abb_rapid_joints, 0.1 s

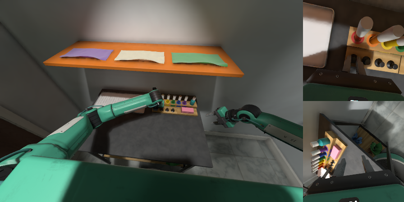R joints 42 76 -63 118 -106 48 85, 513 -342 94, 35 35 -87, -62 -61 -50, 50. L joints 52 18 -71 92 -144 87 65, 617 21 34, 34 -1 -94, -1 -100 0, 16. Torso joints 661. Base. Head 6 49. Camera 133 6 669, 65 7 -75, 10 -100 0
T_ROB_R: MoveAbsJ [41.9,76.2,-62.7,117.6,-106.0,47.8,84.8], vmax, fine, tool0;
T_ROB_R: g_MoveTo 50.4;
T_ROB_L: MoveAbsJ [51.7,17.8,-70.9,92.0,-144.4,86.9,65.4], vmax, fine, tool0;
T_ROB_L: g_MoveTo 15.9;
Set_torso [660.8];
Set_base [0.0,0.0,0.0];
Set_head [5.7,48.7];

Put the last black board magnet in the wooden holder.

T_ROB_L: MoveAbsJ [51.7,17.8,-70.9,92.0,-144.4,87.0,65.4], vmax, fine, tool0;
T_ROB_L: g_MoveTo 31.0;
